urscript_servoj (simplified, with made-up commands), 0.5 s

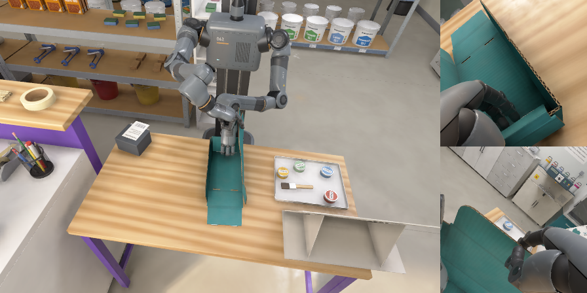R joints 79 20 -30 54 89 -92 -50, 660 26 1062, -1 8 -100, -9 99 8, 0, tips 35 77 95, 30 110 120, 6 40 65, -13 38 59. L joints 32 13 -41 100 16 -103 59, 532 17 829, -31 -5 -95, -94 -14 31, 51, tips 17 -13 124, 27 -80 125, 6 -81 125, -16 -81 121. Torso joints 613. Base. Camera 1391 75 1752, -68 -6 -73, -13 99 3
right: servoj([1.3814, 0.3455, -0.5206, 0.9473, 1.5562, -1.6001, -0.8775])
right: rq_move(255)
right: set_thumb([0.035, 0.077, 0.095])
right: set_index([0.030, 0.110, 0.120])
right: set_middle([0.006, 0.040, 0.065])
right: set_ring([-0.013, 0.038, 0.059])
left: servoj([0.5570, 0.2247, -0.7095, 1.7454, 0.2769, -1.7970, 1.0352])
left: rq_move(118)
left: set_thumb([0.017, -0.013, 0.124])
left: set_index([0.027, -0.080, 0.125])
left: set_middle([0.006, -0.081, 0.125])
left: set_ring([-0.016, -0.081, 0.121])
set_torso([0.613])
set_base([0.000, 0.000, 0.0000])

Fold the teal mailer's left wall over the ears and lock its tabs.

right: servoj([1.3329, 0.4446, -0.4632, 1.0466, 1.6022, -1.7126, -0.8325])
right: set_index([0.030, 0.110, 0.121])
left: servoj([0.5569, 0.2231, -0.7097, 1.7350, 0.2828, -1.7961, 1.0334])
left: rq_move(111)
left: set_index([0.027, -0.086, 0.125])
left: set_middle([0.006, -0.080, 0.124])
left: set_ring([-0.016, -0.082, 0.121])
set_base([0.000, 0.000, 0.0001])
